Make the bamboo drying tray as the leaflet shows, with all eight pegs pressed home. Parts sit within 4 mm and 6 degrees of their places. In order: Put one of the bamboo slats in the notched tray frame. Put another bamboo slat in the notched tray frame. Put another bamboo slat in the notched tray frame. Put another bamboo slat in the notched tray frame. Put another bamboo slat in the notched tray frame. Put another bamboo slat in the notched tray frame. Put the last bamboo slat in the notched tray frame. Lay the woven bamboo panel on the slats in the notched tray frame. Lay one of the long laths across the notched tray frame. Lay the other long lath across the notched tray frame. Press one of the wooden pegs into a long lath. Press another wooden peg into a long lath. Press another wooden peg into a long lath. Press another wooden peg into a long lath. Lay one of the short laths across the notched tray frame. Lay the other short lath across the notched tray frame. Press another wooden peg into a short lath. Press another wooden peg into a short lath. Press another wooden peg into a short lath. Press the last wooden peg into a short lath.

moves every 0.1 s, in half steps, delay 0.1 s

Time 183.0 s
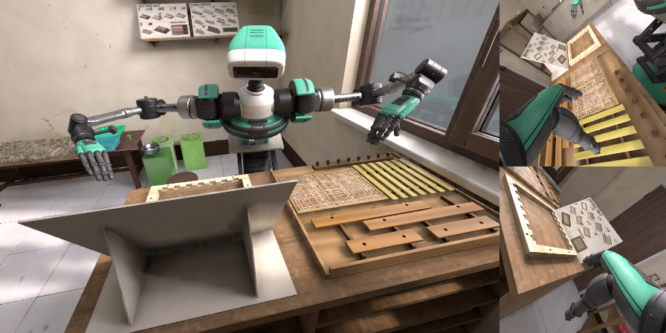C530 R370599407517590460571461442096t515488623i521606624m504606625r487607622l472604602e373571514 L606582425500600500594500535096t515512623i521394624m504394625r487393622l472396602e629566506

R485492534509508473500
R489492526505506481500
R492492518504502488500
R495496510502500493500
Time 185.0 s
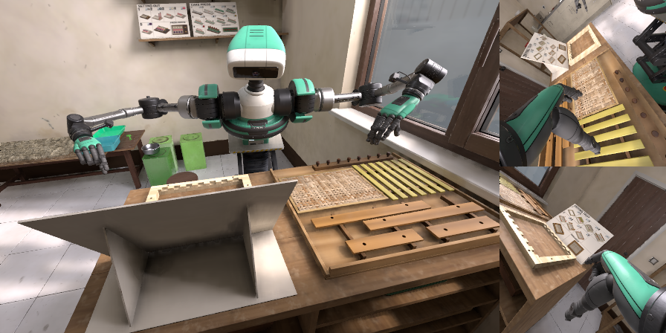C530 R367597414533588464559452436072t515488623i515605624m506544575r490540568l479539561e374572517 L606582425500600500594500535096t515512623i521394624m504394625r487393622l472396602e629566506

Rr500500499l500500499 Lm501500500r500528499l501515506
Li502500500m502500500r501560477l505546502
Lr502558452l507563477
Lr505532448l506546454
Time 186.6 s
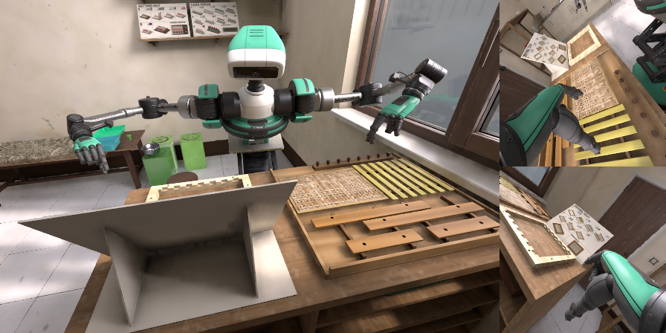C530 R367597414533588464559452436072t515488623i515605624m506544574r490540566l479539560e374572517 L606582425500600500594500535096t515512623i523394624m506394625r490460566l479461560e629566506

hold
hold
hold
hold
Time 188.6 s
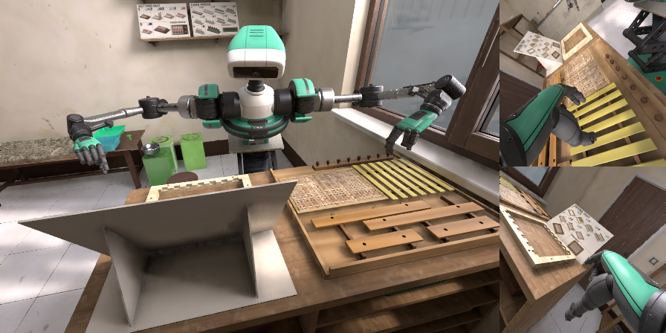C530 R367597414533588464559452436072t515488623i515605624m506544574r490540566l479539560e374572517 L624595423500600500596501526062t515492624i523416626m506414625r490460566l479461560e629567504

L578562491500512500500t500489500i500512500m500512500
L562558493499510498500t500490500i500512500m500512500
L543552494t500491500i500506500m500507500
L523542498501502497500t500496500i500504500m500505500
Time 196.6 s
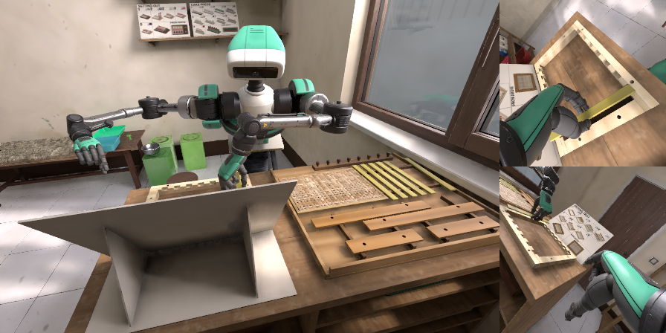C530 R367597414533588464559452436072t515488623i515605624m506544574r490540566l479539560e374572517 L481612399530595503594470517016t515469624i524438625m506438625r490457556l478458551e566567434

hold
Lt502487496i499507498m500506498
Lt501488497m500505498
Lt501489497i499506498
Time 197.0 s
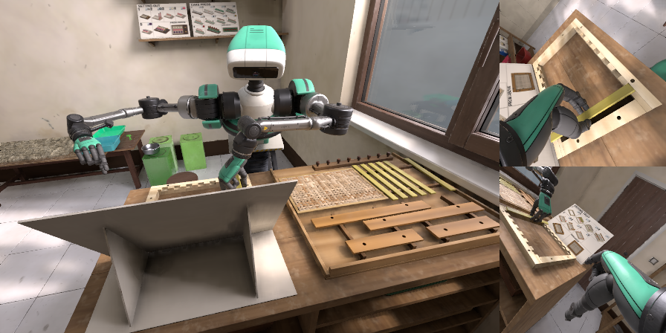C530 R367597414533588464559452436072t515488623i515605624m506544574r490540566l479539560e374572517 L481614399529596503594471517015t515469624i524438625m506438625r490457556l478458551e566568434

Lt501490497
Li499505498m500504498
Lt501491498i499505499
Lt501490497
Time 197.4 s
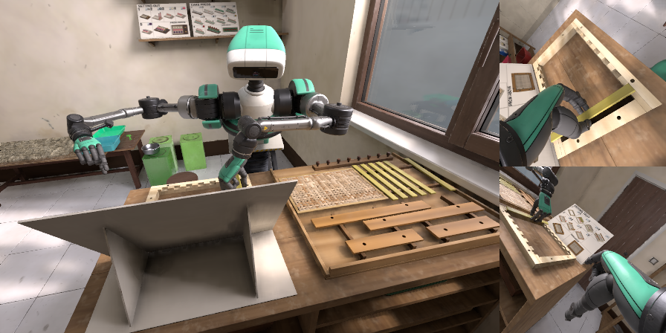C530 R367597414533588464559452436072t515488623i515605624m506544574r490540566l479539560e374572517 L481614399529596503594471517016t515469624i524438625m506438625r490457556l478458551e566568434

Lt501488496i499506498m500505498
Lt501488497
Lt501489497
Lt502487496i499507498
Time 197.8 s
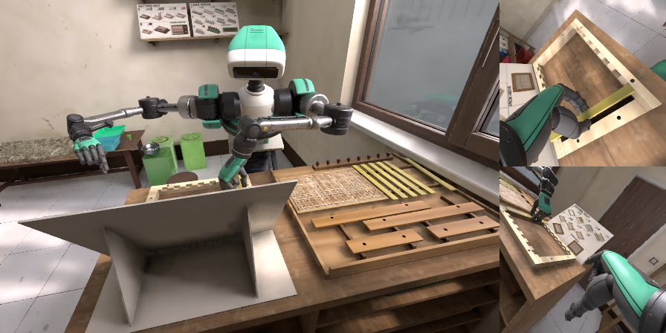C530 R367597414533588464559452436072t515488623i515605624m506544574r490540566l479539560e374572517 L482614399529596503594471517016t515469624i523438625m507438625r490457556l478458551e566568434

Lm499506498
hold
hold
hold
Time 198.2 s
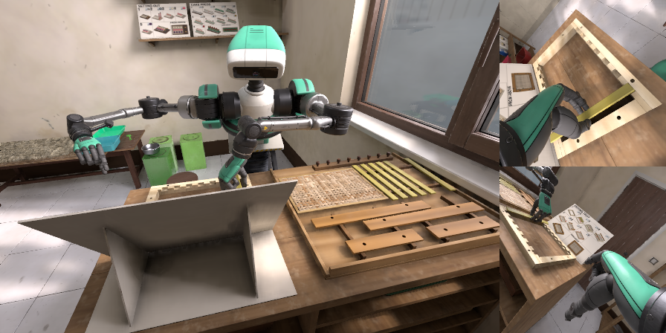C530 R367597414533588464559452436072t515488623i515605624m506544574r490540566l479539560e374572517 L482614399529596503594471517015t515468624i523438625m506438625r490457556l478458551e566568434

hold
hold
hold
Lt501488497
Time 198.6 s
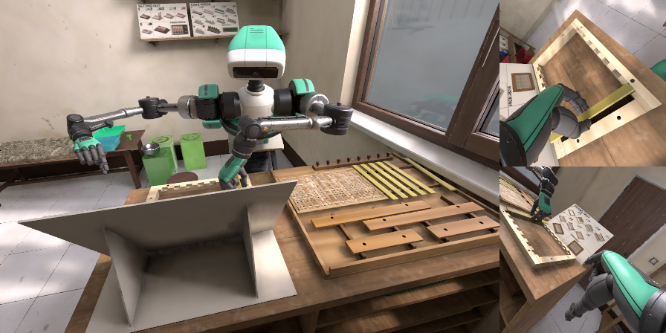C530 R367597414533588464559452436072t515488623i515605624m506544574r490540566l479539560e374572517 L482614399529596503594471517015t515468624i523438625m506438625r490457556l478458551e566568434

hold
hold
hold
Lt501489497i500505498m500504498
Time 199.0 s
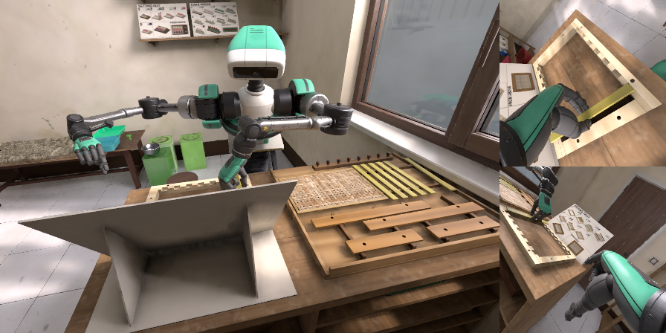C530 R367597414533588464559452436072t515488623i515605624m506544574r490540566l479539560e374572517 L482614399529596503594471517016t515469624i523438625m506438625r490457556l478458551e566568434

Lt500490497
Li499505499
Li499505499
Lt501488497i499506499m500505498
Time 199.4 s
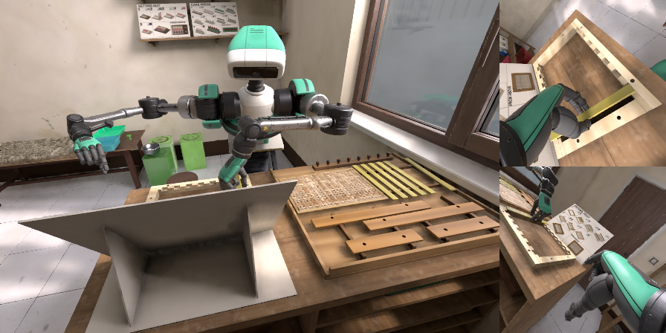C530 R367597414533588464559452436072t515488623i515605624m506544574r490540566l479539560e374572517 L482614399529596503594471517016t514469624i524438625m506438625r490457556l478458551e566568434

Li499506498
Lt501489497
Lt501490497
L500500500t501491498i499505499m500504499
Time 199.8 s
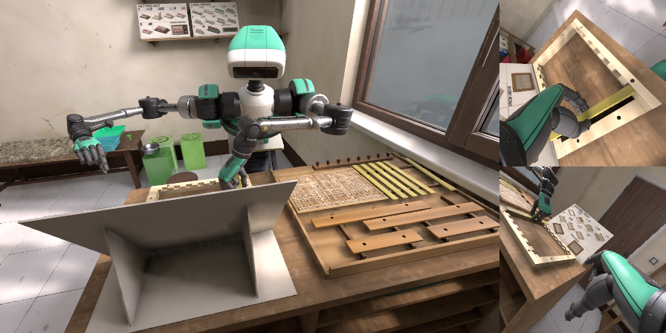C530 R367597414533588464559452436072t515488623i515605624m506544574r490540566l479539560e374572517 L482614399529596503594471517016t514469624i524438625m506438625r490457556l478458551e566568434

L503506501498500501500
L503510503496500501500
L503510501t501492498i500504499
L500510500t501494498i500503499m499503499r500500501
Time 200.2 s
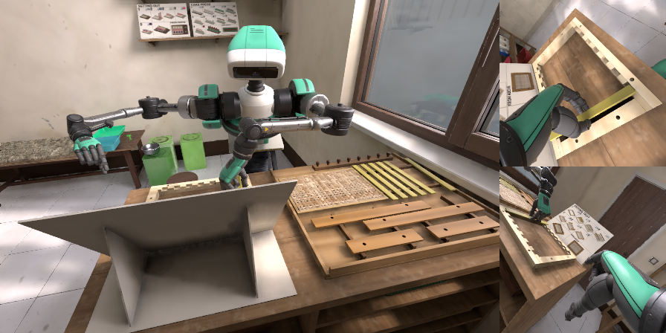C530 R367597414533588464559452436072t515488623i515605624m506544574r490540566l479539560e374572517 L482615399529596501594471517016t514469624i523438626m507437626r490457556l478458551e567569434

L500506504t501496499m499502499l501500501
L498504507i500502499r500501503l501501502
L500502504503500501500t501495499i500503499l501501503
L499504503504498500500t501493498m500503499l500501502
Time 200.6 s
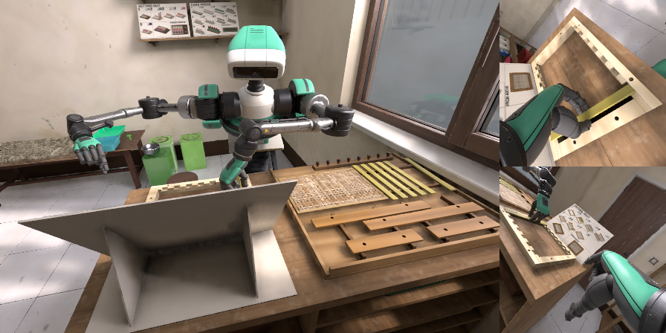C530 R367597414533588464559452436072t515488623i515605624m506544574r490540566l479539560e374572517 L482616400529596501594472517017t515469624i524438626m506437625r490458558l479459553e567569434

L496502500t502491498i499504499m500504499r500500499l500499500
L492500497r500499498l500499498
L494502496499500503500t502490497i499505498m500505498
L499504498500500504500t501491497r500499498
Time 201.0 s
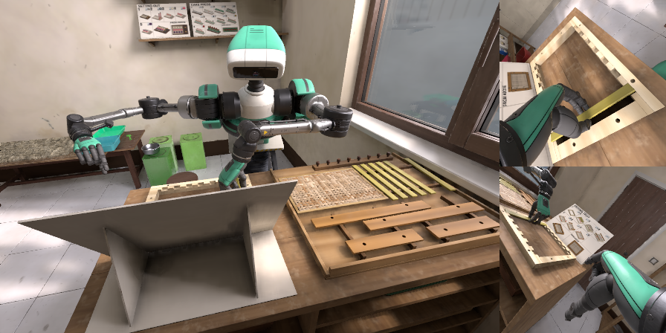C530 R367597414533588464559452436072t515488623i515605624m506544574r490540566l479539560e374572517 L481617399528596503594471517016t515469624i524438626m506438626r490458558l478459552e566570434

L504504499500500504500i499504499m500504499l500500499
L504504499t501489497i499505499m500504499
Lt501485496i499507499m500506498
Lt501486496m500507497
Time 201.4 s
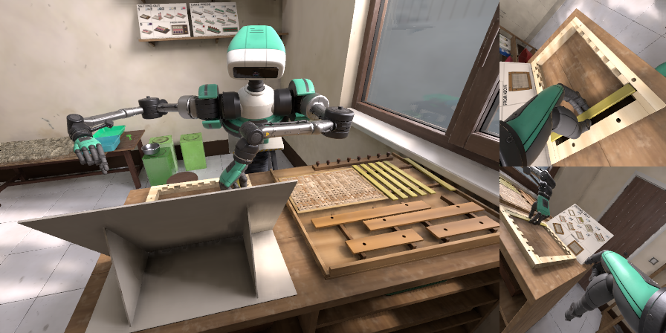C530 R367597414533588464559452436072t515488623i515605624m506544574r490540566l479539560e374572517 L481618399526596503595474517016t515469624i524438625m506438626r490457556l478459551e567571434

Lt501488496i499507498m500506497
Lt501490497i499506498m500505498
Lt501492498i499505498m499504498
Lt501493499i499504499
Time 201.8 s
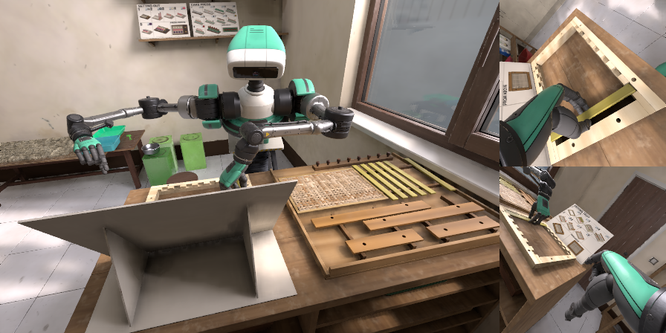C530 R367597414533588464559452436072t515488623i515605624m506544574r490540566l479539560e374572517 L481618399526596503595474517016t515469624i524438626m507438625r490457556l478459551e567571434

hold
Lt501491498
hold
Lt501493498i500504499m500502499r500500501l501500501
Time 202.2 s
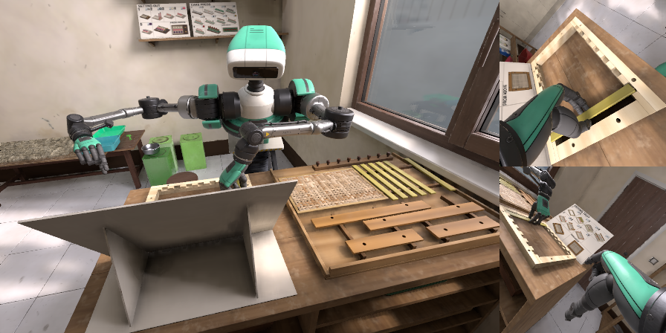C530 R367597414533588464559452436072t515488623i515605624m506544574r490540566l479539560e374572517 L481618399526596503595474517016t515469625i523438626m506438625r490457556l478459551e567571434

Lt500495499i500503499r500501502
Lt500496499l501501502
Lr500501502l500501502
Lr500501502l500501502
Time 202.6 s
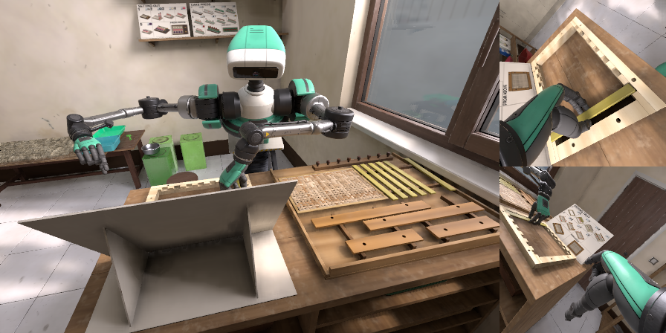C530 R367597414533588464559452436072t515488623i515605624m506544574r490540566l479539560e374572517 L481618399526596503595474517017t515469625i524438626m506437625r490458558l479459553e567571434

L501500502t500495498
Lt500494498
Lt501493498i499504499m500503499
Lt501490497i499505498m500505498r500499499l500499499
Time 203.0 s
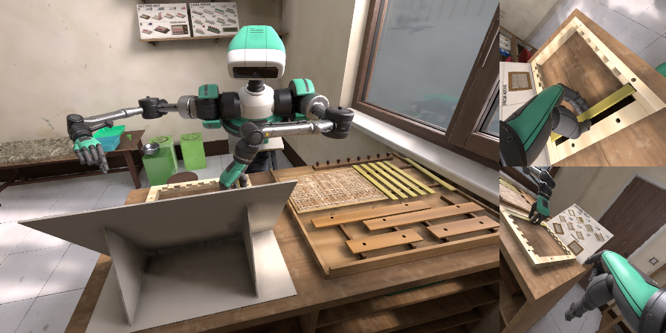C530 R367597414533588464559452436072t515488623i515605624m506544574r490540566l479539560e374572517 L481618399526596503595474517017t515469624i524438626m506437625r490459560l478460554e568571434

Lt501487496i499507498m500506498r500499498l500499498
Lt501486496
Lt501485496i499508498m500507498r499499498l500499498
Lr499499498
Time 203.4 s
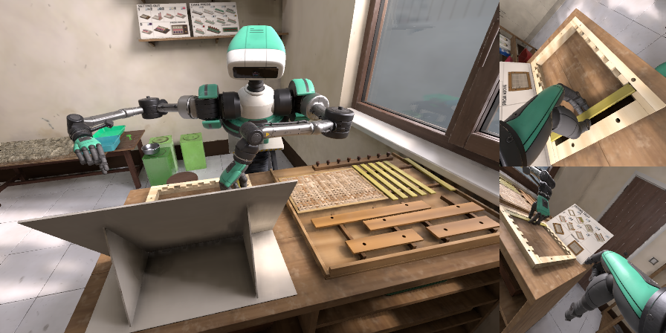C530 R367597414533588464559452436072t515488623i515605624m506544574r490540566l479539560e374572517 L481618399526596503595474517015t515468624i524438626m506438625r490458558l478459552e568571434

Lt501487496m500507497
Lt501489497i499507498m500505498
Lt501491497i499505498m500504498
Lt501493498
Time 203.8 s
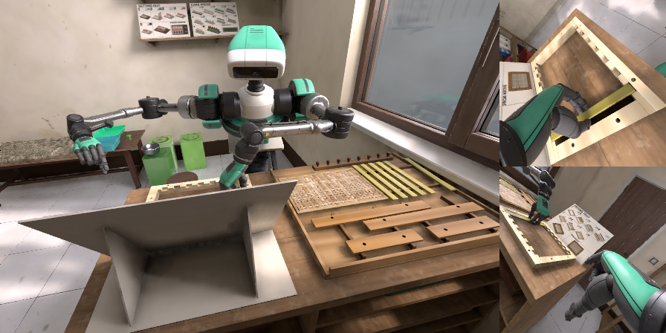C530 R367597414533588464559452436072t515488623i515605624m506544574r490540566l479539560e374572517 L481618399526596503595474517015t515468624i524438626m507438626r490457556l478458551e568571434

Lt501494499i499504499m499503499
Lt501492498i499505499m499504499
Lt501489497i499506498m500505498
Lt501490497m500505498
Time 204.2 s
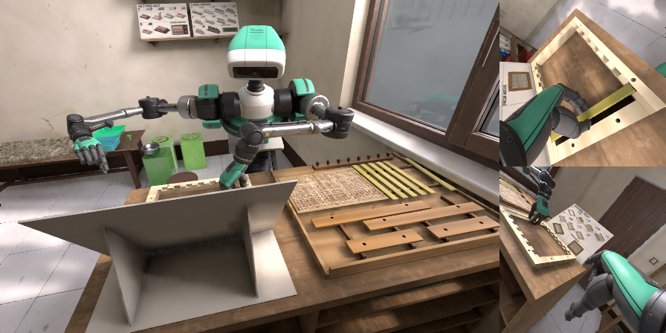C530 R367597414533588464559452436072t515488623i515605624m506544574r490540566l479539560e374572517 L481618399526596503595474517016t515469624i524438626m506438626r490457556l478458551e568571434

Li500505498
Lt501491498
Lt501490497
Lt501489497i499506499
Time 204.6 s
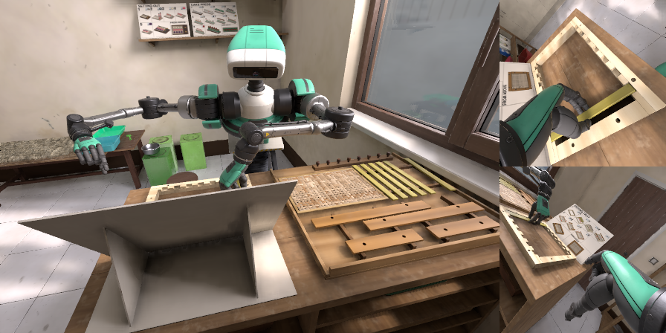C530 R367597414533588464559452436072t515488623i515605624m506544574r490540566l479539560e374572517 L481618399526596503595474517016t515469624i524438625m506438625r490457556l478458551e568571434

hold
hold
Lt501491497
Lt501492498i499505499m500504499
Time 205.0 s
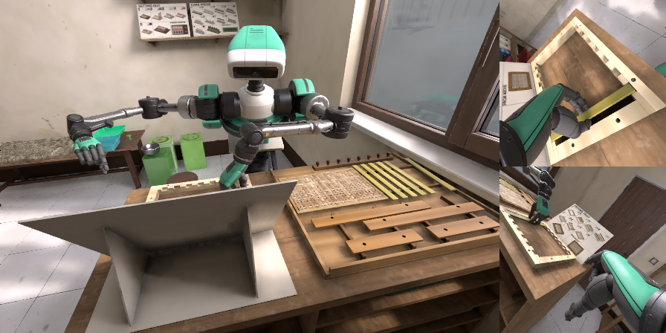C530 R367597414533588464559452436072t515488623i515605624m506544574r490540566l479539560e374572517 L481618399526596503595474517016t515469624i524438626m506438625r490457556l478458551e568571434

Lt501493498
Li499504498
Lt500494499m500503499r500500501
L500500500i499504499l501501501
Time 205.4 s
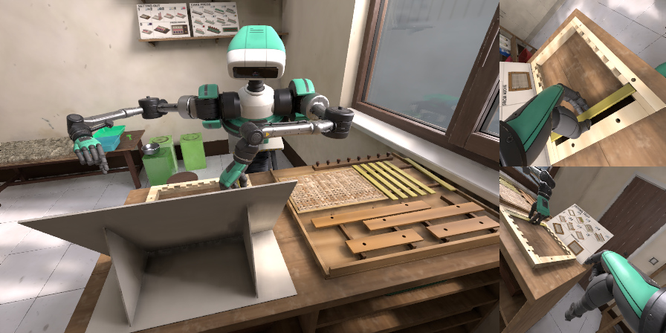C530 R367597414533588464559452436072t515488623i515605624m506544574r490540566l479539560e374572517 L481618399526596503595474517016t515469624i524438626m506438626r490457556l478458551e568571434

Lt501492498m500504498r500501501
Lt501491498i499505499
Lt501492498i500504499r500500499
Lt500494498m499503499r500499500
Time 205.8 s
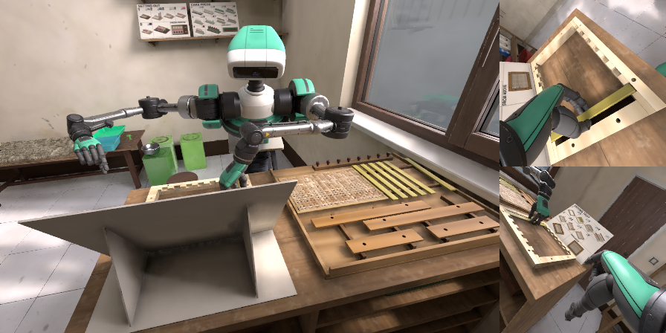C530 R367597414533588464559452436072t515488623i515605624m506544574r490540566l479539560e374572517 L481618399526596503595474517016t515469624i524438626m507438625r490458558l478459552e567571434

Li500503499m499502499r500500501
Lt500495499l500500501
Lt501494499m500503499r500501501
Lt501491498i499505499m500504499
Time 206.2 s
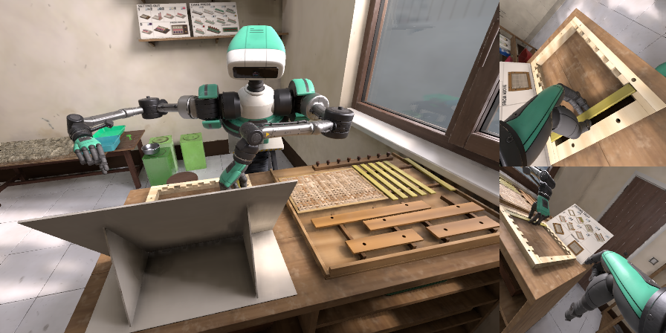C530 R367597414533588464559452436072t515488623i515605624m506544574r490540566l479539560e374572517 L481618399526596503595474517017t515469624i524438626m506438625r490458558l478459553e567571434

Lt501490497i499505498m500505498r500499499l501500499
Lm500504498r500499498
Lt501492498i499504499m500503499l500499499
hold
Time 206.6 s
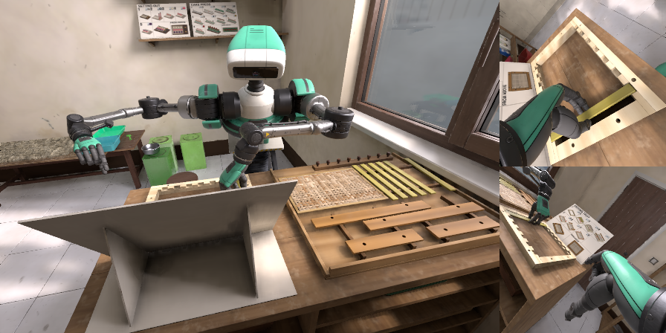C530 R367597414533588464559452436072t515488623i515605624m506544574r490540566l479539560e374572517 L481618399526596503595474517016t515469624i524438625m506438625r490458557l479459552e567571434

Lt501489497i499506498m500505498
Li499506498l500500499
Lt501490497r500499499
hold
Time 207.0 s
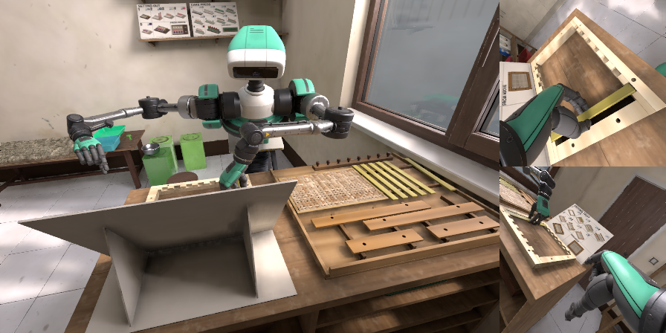C530 R367597414533588464559452436072t515488623i515605624m506544574r490540566l479539560e374572517 L481618399526596503595474517016t515469624i524438625m506438625r490457557l478458551e567571434

hold
Lt501489497
hold
hold
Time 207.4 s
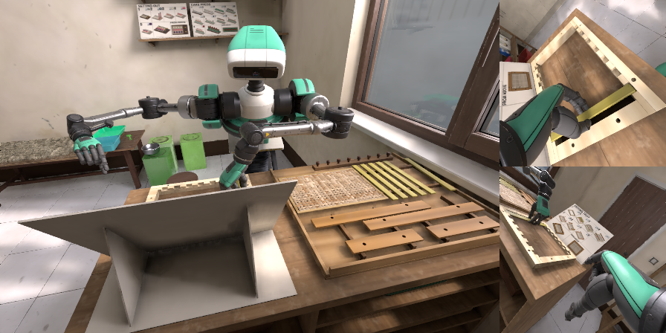C530 R367597414533588464559452436072t515488623i515605624m506544574r490540566l479539560e374572517 L481618399526596503595474517016t515469624i524438625m507438625r490457556l478458551e567571434

hold
hold
hold
hold
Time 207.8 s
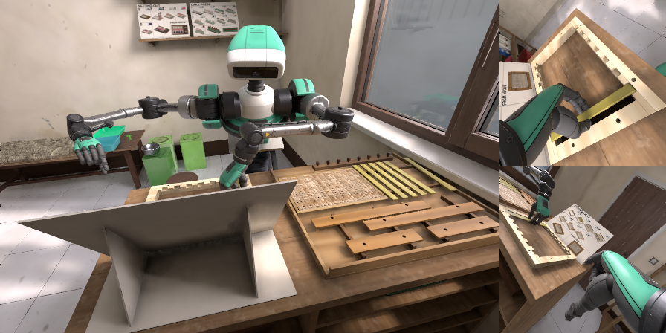C530 R367597414533588464559452436072t515488623i515605624m506544574r490540566l479539560e374572517 L481618399526596503595474517016t515469624i524438625m507438625r490457556l478458551e567571434

hold
hold
hold
hold
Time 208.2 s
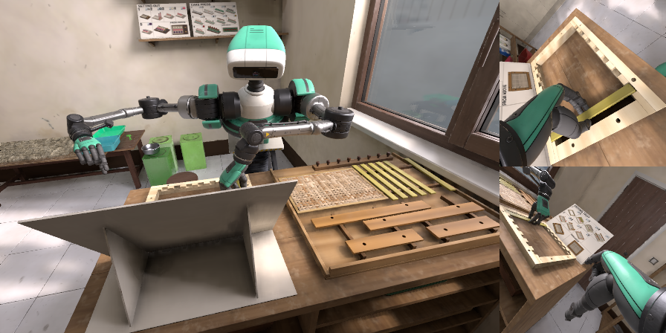C530 R367597414533588464559452436072t515488623i515605624m506544574r490540566l479539560e374572517 L481618399526596503595474517016t515469624i524438625m507438625r490457556l478458551e567571434

Lt501491498i499505499m500504499
Lt500497499i500502499m500502499
Lt500501500i500499500m500499500
Lt500501500
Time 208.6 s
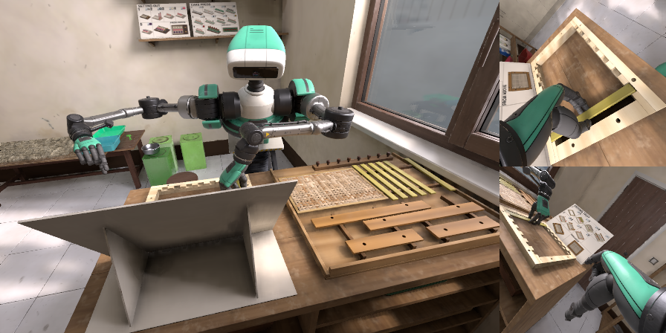C530 R367597414533588464559452436072t515488623i515605624m506544574r490540566l479539560e374572517 L481618399526596503595474517017t515469624i524438625m507438625r490457556l478458551e567571434

Lt500502500i500498500m500498500
Lt500503500i500498500m500498500
Li500498500m500498500
Lt500504500
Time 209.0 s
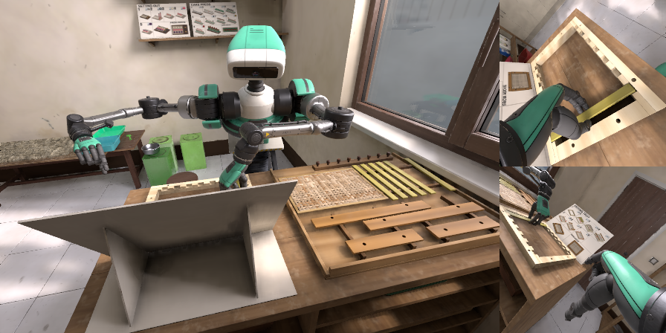C530 R367597414533588464559452436072t515488623i515605624m506544574r490540566l479539560e374572517 L481618399526596503595474517020t515470624i524435626m507435625r490457556l478458551e567571434

hold
L500498500t500504501
L502494499t500504501
L503478501t500505501
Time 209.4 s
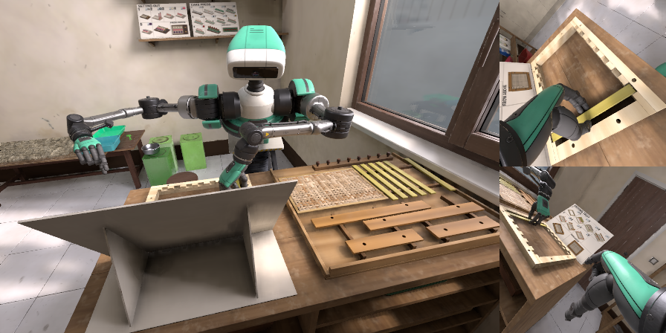C530 R367597414533588464559452436072t515488623i515605624m506544574r490540566l479539560e374572517 L481618399526596503595474517022t515471624i524434626m507434626r490457556l478458551e567571434

L507460502
L534450504499502503500t500502500i500499500m500499500r500501501l500501501
L566454509500502504500t500498500r500500503e563482514
L595470512r500501504l501502505e589492525
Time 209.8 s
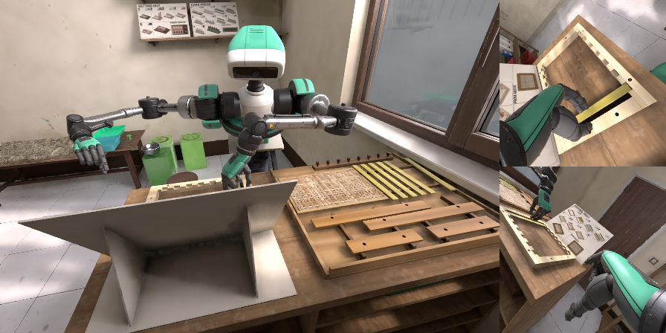C530 R367597414533587464559452436072t515488623i515605624m506544574r490540566l479539560e374572517 L485610400525597502595475517027t515475624i524434626m507434626r490457557l478459551e570569435

L609488515501502504500r500501503l501501504e597506535
L615496515502502506500r500503504e602512546
L616498517500502506500r500502504l500500502
L616498517500502504500r500501505
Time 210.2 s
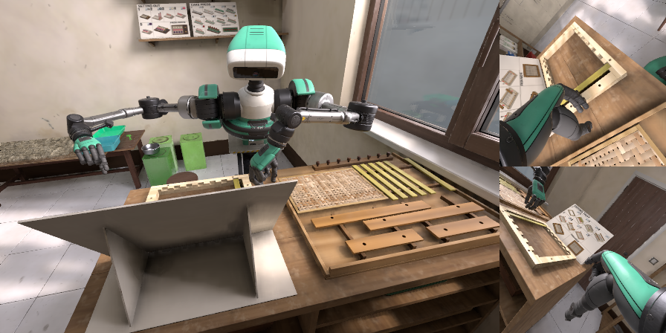C530 R367597414533587464559452436072t515488623i515605624m506544574r490540566l479539560e374572517 L508607402521598502596479516025t515473624i524434626m507433626r490459562l478460556e590569442

L616500517501502504500r500500502l500500502
L618500516501502504500r500500502
L619500518501502504500l501500502e571502577
L619500518501502504500e564498580
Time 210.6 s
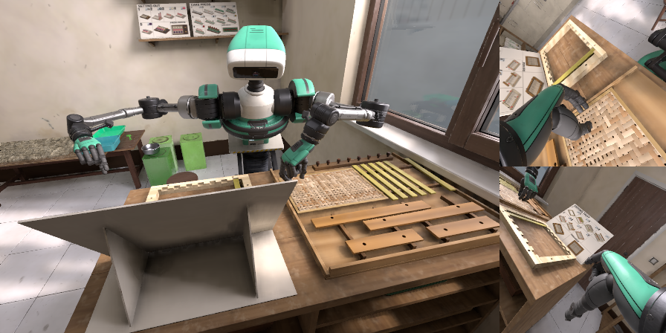C530 R367597414533588464559452436072t515488623i515605624m506544574r490540566l479539560e374572517 L532607406518598501597483515025t515473624i524434626m507433626r490460565l478460558e608572456

L619502518501502504500e555500581
L619502518501502504500l500500501e545500577
L618500516501502504500e538498575
L615500515501502504500e531496569
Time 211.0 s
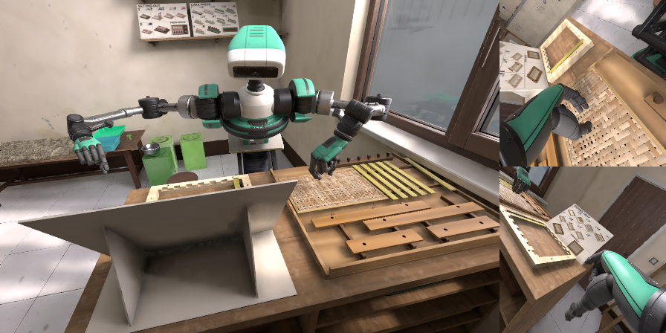C530 R367597414533588464559452436072t515488623i515605624m506544574r490540566l479539560e374572517 L557607410514599501598486513025t515473624i524434626m507433626r490460566l479461559e621572474

Re498496501 L614500516501502504500e525494563
L614498516500502504500
L616496517500502504500
L616502517501502504500
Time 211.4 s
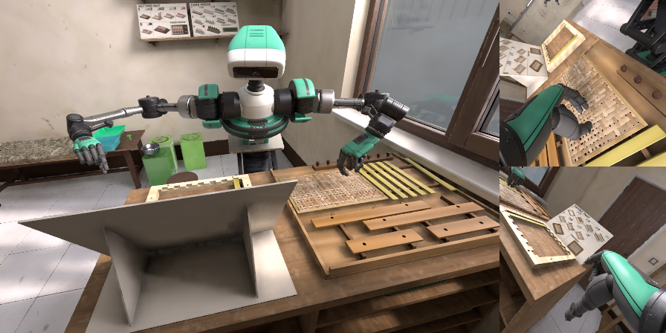C530 R367597414533588464559452436072t515488623i515605624m506544574r490540566l479539560e374571517 L581607413511599500599490512025t515473624i524434626m507433626r490460566l479461560e626571488

L614500516501502504500
L614502516501502504500
L615502515500502504500
L615500515500502504500
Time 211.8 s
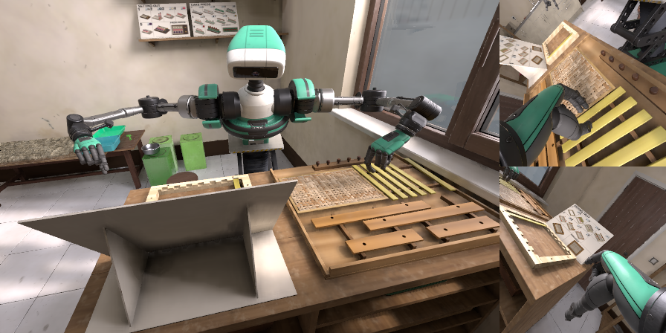C530 R367597414533588464559452436072t515488623i515605624m506544574r490540566l479539560e374571517 L605607417507600500599493511025t515473624i524434626m507433626r490460566l479461560e628570496

L615500515501502504500
L614500516501502504500
L612498516501502502500
L609500515501502502500
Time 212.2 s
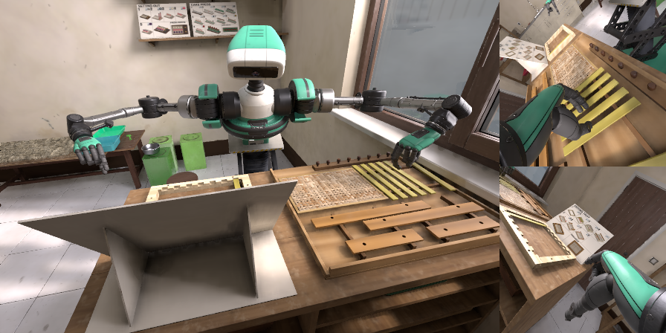C530 R367597414533588464559452436072t515488623i515605624m506544574r490540566l479539560e374571517 L629607420502600500600498509025t515473624i524434626m507433626r490460566l479461560e628570496

L604502513501502502500e490498452
L587512509501502502500
L569518505
L540526504502502499500
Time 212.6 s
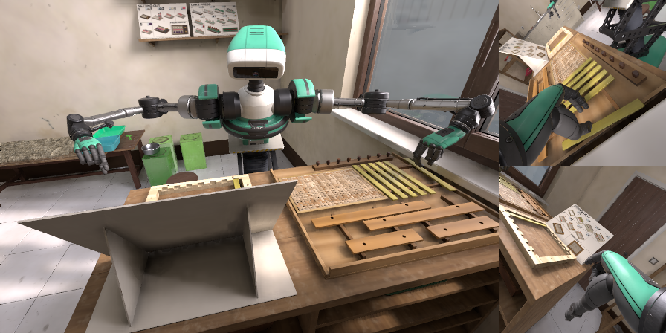C530 R367597414533588464559452436072t515488623i515605624m506544574r490540566l479539560e374572517 L649609423499600500600501508025t515473624i524434626m507433626r490460566l479461560e626570487

L516526502
L503520501501500497500
hold
L499500498
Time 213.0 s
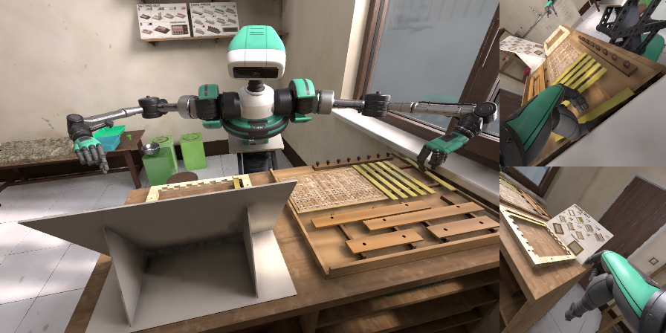C530 R367597414533588464559452436072t515488623i515605624m506544574r490540566l479539560e374572517 L653613424500600500600500508025t515473624i524434626m507433626r490460566l479461560e625571483

hold
hold
hold
hold
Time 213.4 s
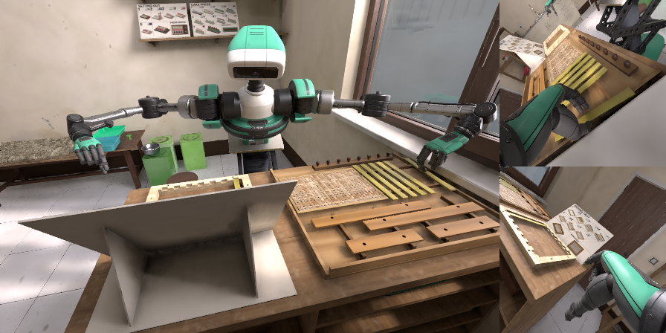C530 R367597414533588464559452436072t515488623i515605624m506544574r490540566l479539560e374572517 L653613423500600500600500508025t515473624i524434626m507433626r490460566l479461560e625571483

hold
hold
hold
hold
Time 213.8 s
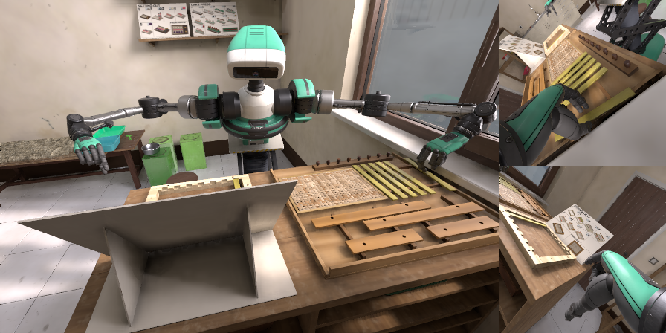C530 R367597414533588464559452436072t515488623i515605624m506544574r490540566l479539560e374572517 L653613423500600500600500508025t515473624i524434626m507433626r490460566l479461560e625571483

hold
hold
hold
hold
